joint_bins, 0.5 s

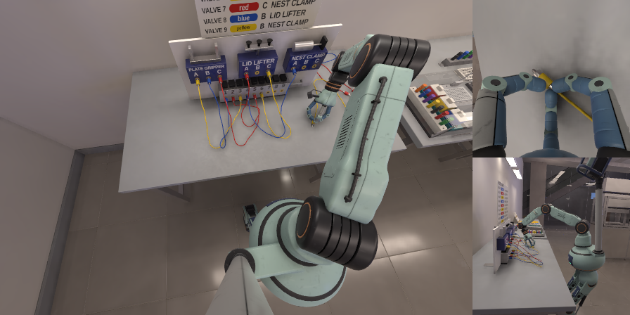R joints 30 57 68 4 81 0, 417 -250 6, -45 27 -85, 72 -45 -53, 8, tips 0 -17 131, 9 5 132, -8 4 132. Torso joints 285. Base. Head -9 68. Camera 28 201 661, 37 -6 -93, -16 -99 0

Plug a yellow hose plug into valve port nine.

130 117 132 129 134 129 0 128 129 128 126 127 127 129 127 128 128 128 128 128 128 128
